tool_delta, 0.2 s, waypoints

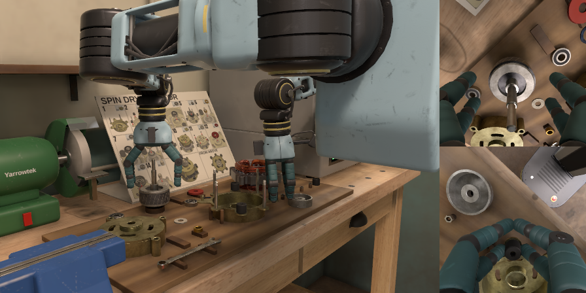R 135 260 841, 8 100 0, -2 0 -100, 0, tips 19 -5 130, 19 8 130, -19 16 131, -19 -16 131. L -148 230 854, 0 100 -1, 99 0 11, 87, tips 18 52 131, 19 -51 131, -19 -51 131, -19 51 131. Base. Camera 318, 0 18 98, 100 0 0

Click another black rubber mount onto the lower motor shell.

R500500504500499500500t500502499i500496499m500493499r500505498 L501500500500501498501i500500500m500500500r500500500 B500500500
